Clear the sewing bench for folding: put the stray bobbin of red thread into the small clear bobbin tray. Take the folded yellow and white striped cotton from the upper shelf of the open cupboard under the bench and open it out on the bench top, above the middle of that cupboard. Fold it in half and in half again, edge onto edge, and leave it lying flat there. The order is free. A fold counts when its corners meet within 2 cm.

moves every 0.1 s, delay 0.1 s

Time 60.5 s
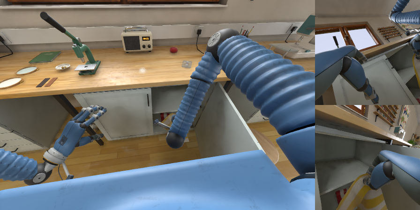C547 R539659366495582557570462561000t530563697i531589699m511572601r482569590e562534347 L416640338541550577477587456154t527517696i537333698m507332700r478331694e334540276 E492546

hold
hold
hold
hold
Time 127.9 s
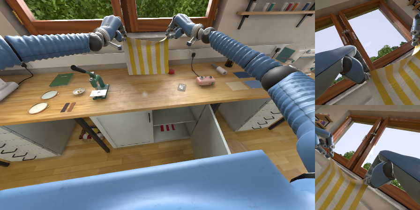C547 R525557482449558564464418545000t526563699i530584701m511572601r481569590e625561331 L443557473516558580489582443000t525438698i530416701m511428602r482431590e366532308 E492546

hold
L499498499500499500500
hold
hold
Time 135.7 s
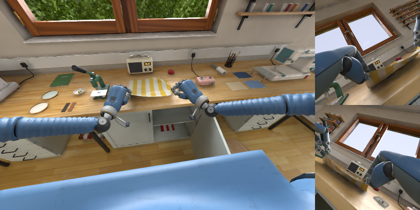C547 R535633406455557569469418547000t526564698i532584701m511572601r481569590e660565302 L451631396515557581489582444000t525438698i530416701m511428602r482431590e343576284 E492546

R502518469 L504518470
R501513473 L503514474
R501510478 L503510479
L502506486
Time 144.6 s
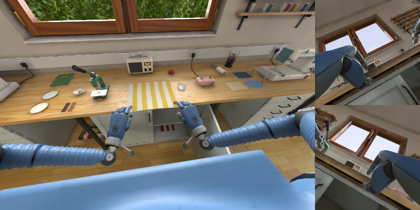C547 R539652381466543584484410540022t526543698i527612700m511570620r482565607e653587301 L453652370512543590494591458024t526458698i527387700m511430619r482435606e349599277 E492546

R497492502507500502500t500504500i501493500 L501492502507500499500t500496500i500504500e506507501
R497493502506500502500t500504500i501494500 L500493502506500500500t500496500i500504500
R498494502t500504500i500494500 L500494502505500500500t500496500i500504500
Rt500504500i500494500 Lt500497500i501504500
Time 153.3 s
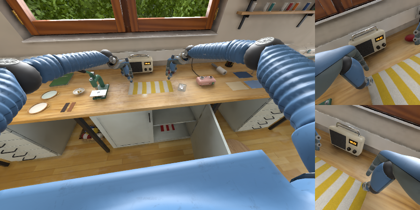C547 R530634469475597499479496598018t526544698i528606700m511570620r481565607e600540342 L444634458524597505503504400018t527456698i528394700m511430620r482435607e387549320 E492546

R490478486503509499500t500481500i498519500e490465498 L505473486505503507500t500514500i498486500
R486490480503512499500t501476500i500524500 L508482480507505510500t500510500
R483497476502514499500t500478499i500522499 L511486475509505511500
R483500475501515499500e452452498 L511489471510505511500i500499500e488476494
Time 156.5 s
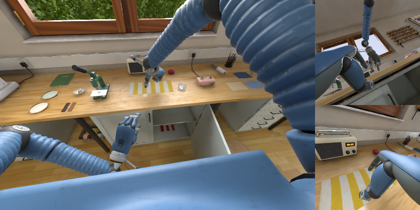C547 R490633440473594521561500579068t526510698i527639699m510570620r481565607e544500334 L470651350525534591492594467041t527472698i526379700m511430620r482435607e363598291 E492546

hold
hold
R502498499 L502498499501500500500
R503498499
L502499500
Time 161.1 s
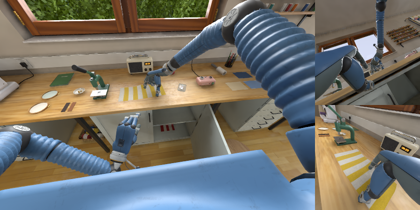C547 R490645426476594476428500569087t526498698i527651700m510570620r481565607e568518343 L470651350524534591491594467041t527472698i526379700m511430620r482435607e363598291 E492546

R499501488500479500500
R500501490499482500500t499500500
R500501491499485500500
Rt499500500
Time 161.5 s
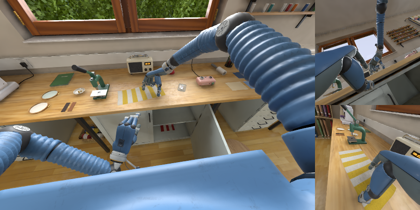C547 R489645423482594471415500552087t526498698i526651700m510570620r481565607e566524345 L470651350524534591492594467041t527472698i526379700m511430620r482435607e363598291 E492546

Ri500499500
Ri501500500
Ri501500500
hold
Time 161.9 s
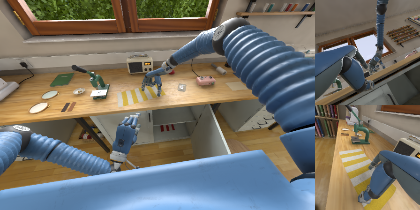C547 R489645422484594470412500547086t526498698i527651699m510570620r481565607e565527345 L470651350524534591492594467041t527472698i526379700m511430620r482435607e363598291 E492546

Ri500499500
L500498500499500501500
R501499497i500500501 L497492505497502502500
R501496497t500499500 L494485513494505504500
R501492497i500500501 L488474524489507506500e464445498
R501487498 L482466533483508507500e451432486
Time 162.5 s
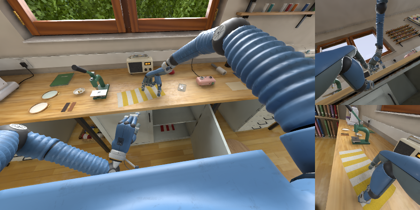C547 R489645422484594470412500547087t526498698i527652700m510570620r481565607e565527345 L469650351525537590489593465041t527472698i526379700m511430620r482435607e361594291 E492546

R501482498i500499500 L477461539479508507500e447420480
R501478499t501504500 L475460540477507506500e451419476
R503481499501499499500t501512500i500491499 L475462541476506505500e460422476
R506484501501499498500i500491499 L475466543476504504500
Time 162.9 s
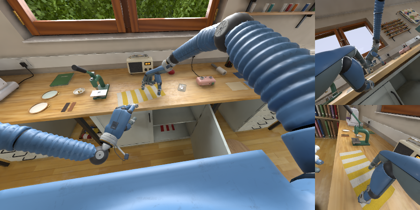C547 R490641421484594470412500547086t526498698i527651700m510570620r481565607e565524344 L463641363528556578478583448041t527472698i526379700m511430620r482435607e346572287 E492546

R511488503503499495500t500511500i500490500 L475470545476503504500
R516492505504499491500t500511500i500488500 L476473548477503504500
R520494507505498489500t500510500i500488500 L476478550477503505500
R521495508506498488500t500510500i500489500 L477482551477503506500
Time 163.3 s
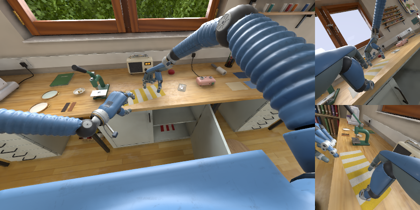C547 R492637423489595472411503546064t527514698i527637700m510570620r481565607e564519343 L455634376527576559471564429041t527472698i526379700m511430620r482435607e339548283 E492546

R519496506505498489500t500509500i500489500 L479487550477503508500
R516496505504498491500t500508500i500495500 L480491549477502509500
R511497503503499494500t500502500i500496500 L483493543479500510500e560422539
Rt499502500 L485495537481499511500e572426541
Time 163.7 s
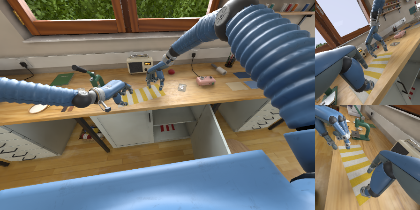C547 R499636425501597477411511545045t527525698i527623700m510570620r481565607e561515342 L449633391523591535463541417041t527472698i526379700m511430620r482435607e346523288 E492546

R504498499i500496500m500500499r500500499 L488497529483498511500e581432540
Rt500510499i501488499m500500496r500500496 L490499523485497511500e588438538
Rt500501500i499500500m500500501r500499500 L491500518486496511500e595445535
Rt500499500m500500502r500500501 L491501514486495511500e601454533
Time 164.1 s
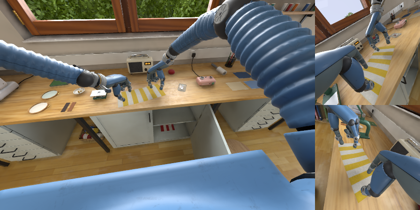C547 R500636426504598478411513545039t526529698i527618700m511570618r481565605e560513341 L444634400514598514460519410041t527472698i526379700m511430620r482435607e367501299 E492546

Rr500500502 L492501510486494511500
L492502507486494511500
L493501504487494510500
L494501502489494509500
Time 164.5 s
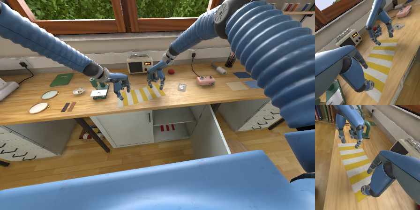C547 R500636426504598478411513545041t526529698i526621700m511570620r481565606e559513341 L440636403504600498464500407041t527472698i526379700m511430620r482435607e396487306 E492546

L496500501492495507500
R500498498
hold
hold
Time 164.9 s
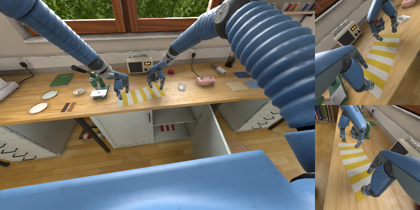C547 R500636426504598478411513545041t526529698i526621700m511570620r481565606e559513341 L438636403498599487469487406041t527472698i526379700m511430620r482435607e417484309 E492546

L500499498
L500499498500500501500
hold
hold
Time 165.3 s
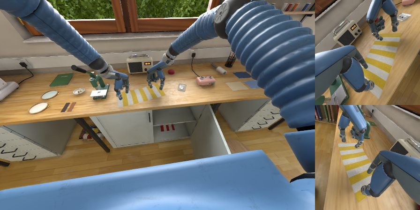C547 R500636426504598478411513545041t526529698i526621700m511570620r481565606e559513341 L438636403496599487470486406041t527472698i526379700m511430620r482435607e419483309 E492546

R501503499 L500503500
R500508499 L500508501
R500514499 L500514502
R500517499 L500517503
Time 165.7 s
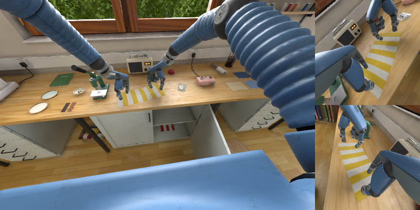C547 R500637426504598478411513545041t526529698i526621700m511570620r481565606e559514341 L438637403496599487470486406041t527472698i526379700m511430620r482435607e420484310 E492546

R500516498 L500516502
R501513498 L500513500
R501507498 L500507499
R501503499 L501502498
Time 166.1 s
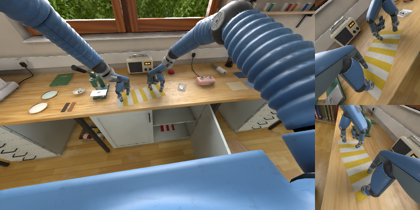C547 R500643426504597478411513544041t526529698i526621700m511570620r481565606e559518342 L438643404496599486470486406041t527472698i527379700m511430620r482435607e419488312 E492546

R501501503 L504502493500501500500
R501501509500501499500 L508502489500503500500i500498500
R501501514500502499500i500501500 L512502486i500499500
R501501516500503499500 L514502485499504500500
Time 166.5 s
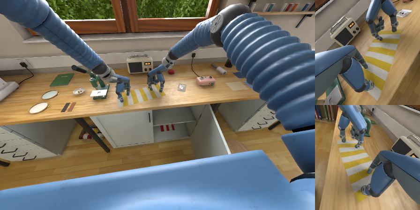C547 R500643427503598478411513545041t526529698i527620700m511570620r481565606e559520343 L439643404496599488469487406042t527472698i526379700m511430620r482435607e418488312 E492546

R500501516500503499500 L515501485499504500500
R499501516500503499500i499503500 L517501486498504500500
R498500515501503499500 L518501487498504500500
R497500514501503500500i498504500 L518501488498504500500
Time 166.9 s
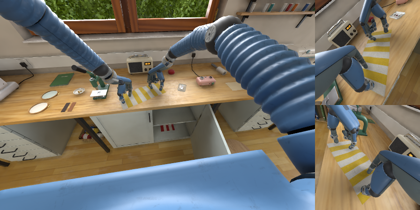C547 R500643433503597477413514547040t526528698i527619700m511570620r481565606e557527344 L443643400495599489465488407042t527472698i526378700m511430620r482435607e417487311 E492546

R497500513501503500500 L519502488498505500500
R497500512501503499500 L520502488499505500500
R496500511500503499500i499504500 L522502488499505500500
R495500509500503499500 L522502489498504500500
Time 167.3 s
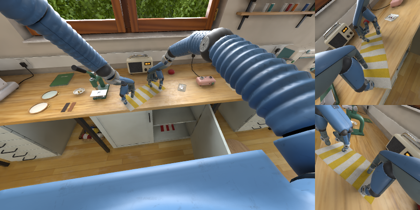C547 R499643438502597478414513549041t526528698i526621699m511570620r481565606e555535345 L448643397494599489461487409042t527472698i526378700m511430620r482435607e418486311 E492546

R495500506 L523502489498504500500i501500500
R495500502500502499500i499503501 L524501489498504500500
R496500498500502499500 L525501489498504500500
R498513485497502499500e490568493 L524501489499504500500
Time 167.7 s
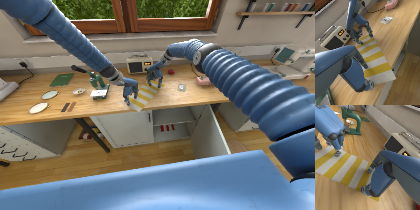C547 R497643443502597477415514551041t526528698i526621699m511570620r481565606e552547345 L455643394494599489458487410041t527472698i526379699m511430620r482435607e421485311 E492546

R499500492500501500500e493553492 L518502491
Ri499504500e494541493 L511502494
R500500491501500499500 Li500499501
hold
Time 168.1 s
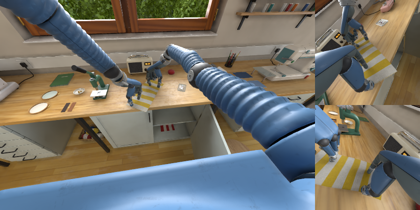C547 R496643444501597477416513552041t526528698i526620700m511570620r481565606e549564343 L461643393493599489455487411041t527472698i527379699m511430620r482435607e424485311 E492546

hold
Ri499505501
L502502497498501500500
R502500490 Li500498500
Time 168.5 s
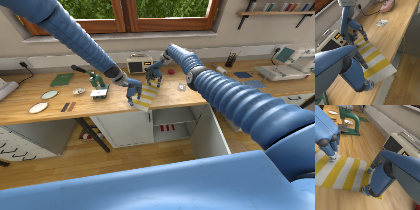C547 R496643444501597477416513553041t526528698i526621700m511570620r481565606e548565342 L461643393494599489455488412041t527472698i526380700m511430620r482435607e424485311 E492546

hold
Li500497500
hold
R500501491500501499500i499504500 L503502496
R497480508506502500500e503453507 L506502495
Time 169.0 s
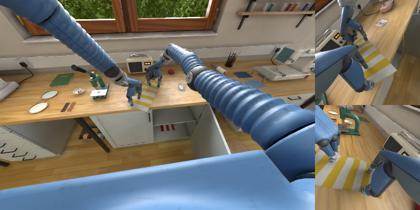C547 R496642444501597477416513552041t526528698i526621700m511570620r481565606e548565342 L461643393494599489455487412041t527472698i526379700m511430620r482435607e424485311 E492546

R495501493501503498500e503444506 L511502494499501500500
R495501492501504498500 L515502493
R496505487501506498500i500498500 L517502492499502500500
R493501490503506498500i501497500 L520501491i501497500
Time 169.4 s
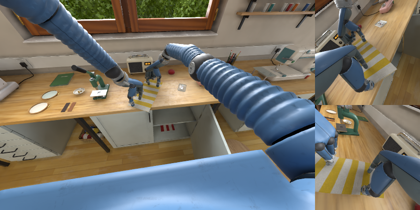C547 R494643445502598478417514554043t526528698i525625700m511570620r481565606e549551344 L464643392494599489454488412041t527472698i526379700m511430620r482435607e425485311 E492546

R491501490503506498500 L520502491498503500500
R489501489502506498500i501498500 L521502490
R489501488502506498500 L521501489499503500500
R489500486502506497500 L522501488i500499501
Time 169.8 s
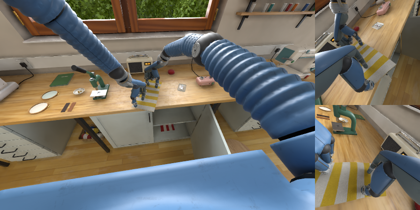C547 R491643444502598481421513561041t526528698i527621700m511570620r481565606e548536344 L469643390494599489453487413042t527472698i527378699m511430620r482435607e428485311 E492546

R489500485502505497500i500501500 L521502487499503501500
R490500484502505497500 L520502487
R492500485502504498500 L517502488
R494500487501504498500i500502500 L514502490498502500500i501500500
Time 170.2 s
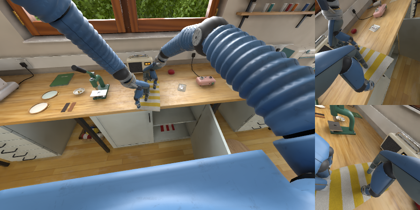C547 R488643440503599483426513566041t526528698i527620699m511570620r481565606e545525341 L475643387493599490451488414042t527472698i526378700m511430620r482435607e432484310 E492546

L509502492
hold
L503502496
hold
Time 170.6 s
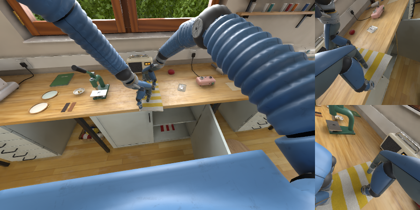C547 R486643438503599485429513569041t526528698i527621699m511570620r481565606e544520340 L479643385493599489450487415042t527472698i527378700m511430620r482435607e434483310 E492546

Ri499501501
Li500500501
hold
R500499497i500502500 L501500496
R500496497 L501496496i501500499
R500487497 L501487496
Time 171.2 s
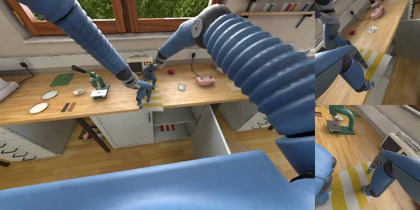C547 R486643438503599484429513569041t526528698i526621700m511570620r481565606e543520340 L479643385493599489450487415042t526472698i526379700m511430620r482435607e434483310 E492546

R500478498 L501478497500501500500
R501471498503498499500 L501471497503502498500i499500500
R502470497507497499500i500499500 L501472494506504496500
R503478495511495499500 L501481491510505493500
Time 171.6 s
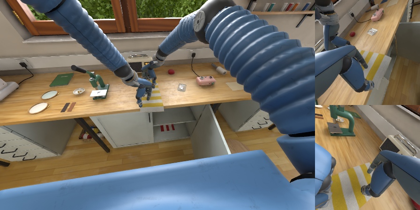C547 R486637437504599486428513568042t526528698i526623700m511570620r481565606e543516338 L479637384494599490448489415042t527472698i527379699m511430620r482435607e434479307 E492546

R504486494514494498500 L501489489513505491500
R505492493516493498500 L500495488514505489500
R507494490517493499500 L499498488516503488500
R509493487517492500500 L498500487517501487500
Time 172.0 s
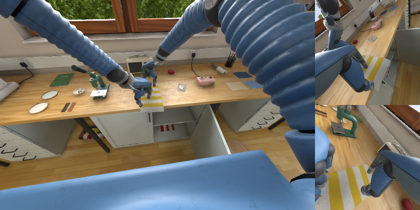C547 R488633437507600502424504565042t526528698i527622700m511570620r481565606e547504336 L480634382502600504443505418042t527472698i526379700m511430620r482435607e412481307 E492546

R511491482518491501500 L496501485518499486500
R512490478519490502500 L494503483519497486500
R514488473519490504500 L492504483519495486500
R514487469519490506500 L492506483519493486500
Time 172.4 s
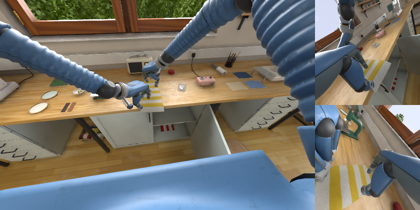C547 R491631433505597524418490557042t526528698i527622700m511570620r481565606e564497335 L480634379515596525446529421041t527472698i526379700m511430620r482435607e382499307 E492546

R516485464518491508500e596527504 L492508483519492487500
R517484458517492510500 L492509482519492488500
R517484450516494513500 L492511481520491489500
R518486443514496515500 L492512479520491489500
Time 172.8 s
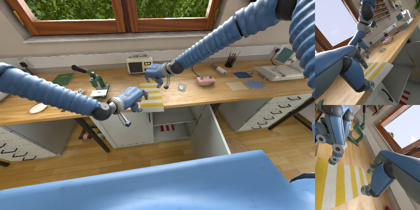C547 R495626423496589545415473545042t526528698i527622700m511570620r481565606e594501335 L478635375524585546458552425041t527472698i526379700m511430620r482435607e363525305 E492546

R518489439512499518500 L492515478521490490500
R517494436510502519500 L492517477522490490500e497585496
R516501436508504521500e566576484 L492520476523491491500
R515508436507506521500e552579485 L492523474523491491500
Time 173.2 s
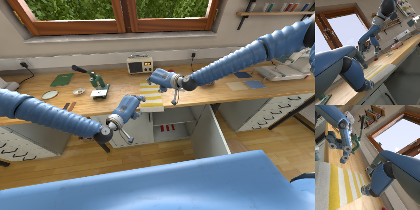C547 R499622405480579559422451539042t526528698i527622700m511570620r481565606e622517331 L475639371527569567472572436041t527472698i526379700m511430620r482435607e358549304 E492546

R515515438506508522500e541581486 L492526473523492491500
R514521439506509522500 L493530471523492492500
R515527442506509522500 L494531472521493493500
R515532446507508521500 L495529475518495494500
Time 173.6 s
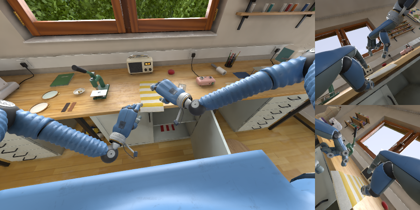C547 R503625386469567567440431540042t526528698i527622700m511570620r481565606e637541326 L472645364526548584485588455041t527472698i526379700m511430620r482435607e362575302 E492546

R516537450507508521500e500582489 L497522481513496496500
R518543453507507521500 L499514488
R521548457508506521500 L500506494503499499500
R524553463508504521500
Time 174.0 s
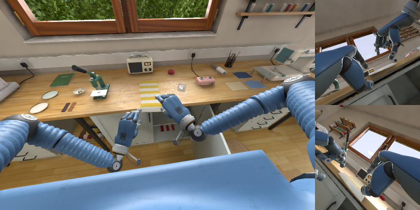C547 R508635372461552576462416538042t526528698i527622700m511570620r481565606e639566323 L470652359524534591491594467041t527472698i526379700m511430620r482435607e368591300 E492546

R523551470508502518500
R520544478506501515500
R513532486504500510500
R507520492 L499499499
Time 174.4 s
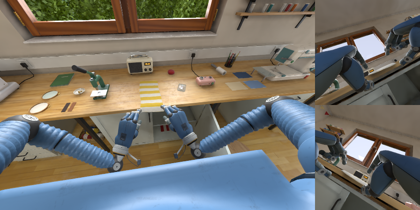C547 R515648364455536582481407530042t526528698i527622700m511570620r481565606e635587318 L470652359524534591491594467041t527472698i526379700m511430620r482435607e369592300 E492546

R502510496500500501500
hold
hold
hold
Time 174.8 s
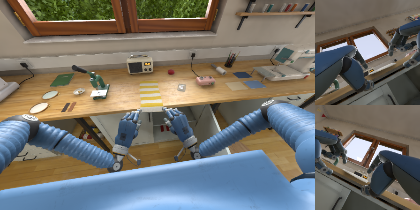C547 R516652363453533582484406529042t526528698i527622700m511570620r481565606e634591317 L470652359524534591491594467041t527472698i526379700m511430620r482435607e369592300 E492546

hold
hold
R499500499
R498500499 L499499499
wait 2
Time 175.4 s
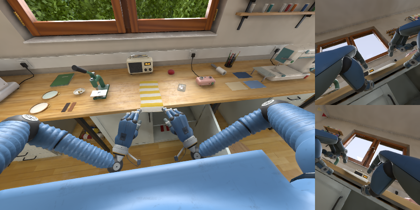C547 R516652362454534582484406530042t526528698i527622700m511570620r481565606e634591317 L470652359524534591491594467041t527472698i526379700m511430620r482435607e369592300 E492546

R499499499 L499498499
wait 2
R498499503500501500500 L501498503500499500500
R495498508e496503501 L504498508
R492498516500503500500 L507497515500498500500
